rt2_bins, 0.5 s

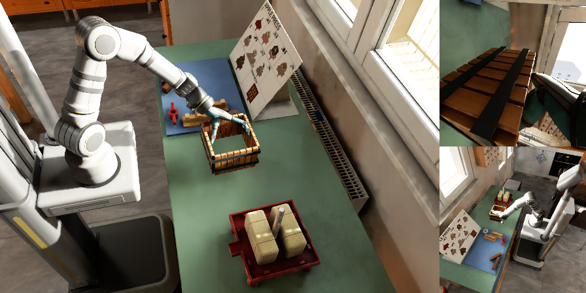R 472 12 135, -2 -72 -69, 100 -5 3, 81, tips 1 -11 99, 18 111 90, 3 110 92. Base. Camera 289 -677 987, 14 61 -78, 98 -22 1

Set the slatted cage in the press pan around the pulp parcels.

0 130 117 130 128 128 128 0 128 128 128 127 127 129 128 128 129 128 128 128
